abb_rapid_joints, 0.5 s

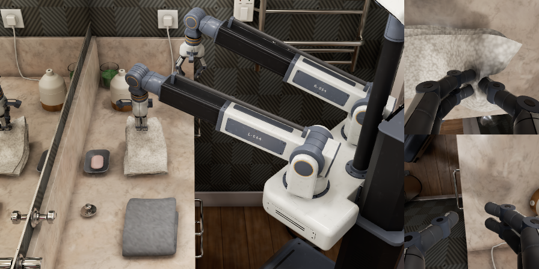R joints -19 105 260 0 -100 -26, 692 54 193, 8 3 -100, 70 71 8, 34, tips 0 -26 146, 12 25 147, -12 25 147. L joints 19 99 192 8 -95 118, 653 335 118, 12 -12 -99, 70 -69 16, 3, tips 0 17 145, 12 -3 145, -12 -3 146. Torso joints 615. Camera -540 1280 1308, 53 -56 -63, -72 -70 1
T_ROB_R: MoveAbsJ [-19.3,104.7,259.7,-0.1,-99.7,-25.7], vmax, fine, tool0;
T_ROB_R: g_MoveTo 33.9;
T_ROB_R: Set_thumb [0.0,-26.0,145.7];
T_ROB_R: Set_index [11.5,24.9,146.7];
T_ROB_R: Set_middle [-11.5,25.0,146.6];
T_ROB_L: MoveAbsJ [18.6,99.0,192.2,8.5,-94.6,117.7], vmax, fine, tool0;
T_ROB_L: g_MoveTo 2.7;
T_ROB_L: Set_thumb [0.0,16.9,144.9];
T_ROB_L: Set_index [11.5,-2.6,145.2];
T_ROB_L: Set_middle [-11.5,-3.3,145.9];
Set_torso [615.2];

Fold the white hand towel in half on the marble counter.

T_ROB_R: g_MoveTo 34.2;
T_ROB_R: Set_thumb [0.0,-26.4,146.0];
T_ROB_R: Set_index [11.5,25.2,146.8];
T_ROB_R: Set_middle [-11.5,24.7,146.7];
T_ROB_L: MoveAbsJ [19.3,105.9,170.8,3.5,-103.7,125.8], vmax, fine, tool0;
T_ROB_L: g_MoveTo 0.0;
T_ROB_L: Set_thumb [0.0,-14.4,126.9];
T_ROB_L: Set_index [11.5,19.0,132.7];
T_ROB_L: Set_middle [-11.5,20.2,132.1];
